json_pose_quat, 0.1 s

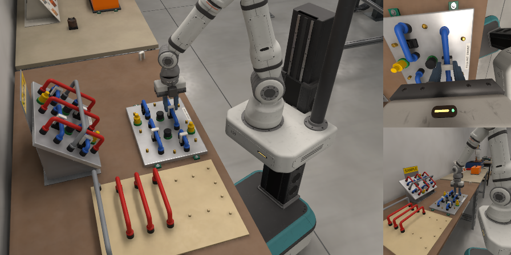R 337 -224 57, 0 0 -100, -94 34 0, 27. Base. Camera 1025 783 978, -47 -60 -64, -79 62 0
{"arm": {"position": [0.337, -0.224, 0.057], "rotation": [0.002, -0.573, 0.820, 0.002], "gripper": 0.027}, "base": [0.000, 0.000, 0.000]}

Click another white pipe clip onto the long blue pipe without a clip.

{"arm": {"position": [0.337, -0.224, 0.046], "rotation": [0.003, -0.572, 0.820, 0.000], "gripper": 0.001}}
